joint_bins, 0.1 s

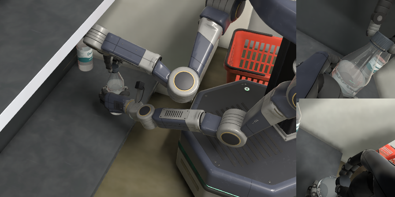R joints -33 63 75 86 -100 -103 88, 401 -358 246, -1 -1 -100, -79 -61 1, 20, tips 18 26 125, 24 60 125, 6 63 125, -10 43 56, -22 42 51. L joints -56 36 12 32 95 -21 -32, 399 -367 123, -31 -89 -34, -94 33 0, 54, tips 16 -6 124, 21 -75 125, 4 -76 126, -12 -79 122, -28 -78 109. Torso joints 31. Camera 776 730 1224, -30 -64 -70, -92 39 4

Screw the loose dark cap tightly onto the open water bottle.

128 128 128 128 128 128 128 14 127 126 129 128 129 128 128 129 128 128 128 128 128 128 128 133 123 123 137 120 126 140 183 127 132 128 128 119 128 128 119 127 128 122 128 128 120 127 128
